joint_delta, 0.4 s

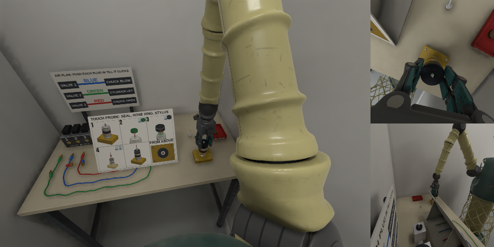R joints 145 17 -28 127 17 -15 -30, 497 -497 124, 1 0 -100, -32 -95 -1, 49. Torso joints 780. Base. Head -40 40. Camera 116 -55 738, 59 -49 -64, -64 -77 0

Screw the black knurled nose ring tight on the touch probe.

R465442471498732463799490 B500500500 E501500
